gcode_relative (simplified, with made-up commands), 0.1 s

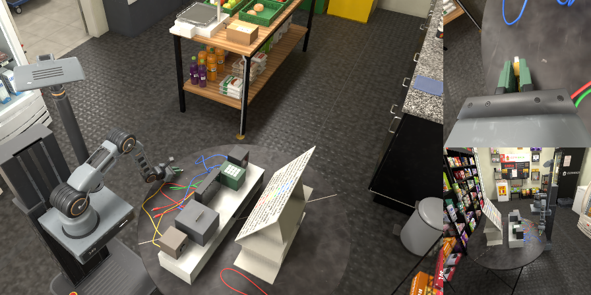R 90 562 24, 24 83 -50, 96 -27 1, 12. Base. Camera 1055 -321 1535, -42 56 -72, 79 61 1

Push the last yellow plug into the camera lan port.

G91 G1 X0.6 Y-2.0 Z7.1 A-0.1 B0.0 C-0.5 S0.0
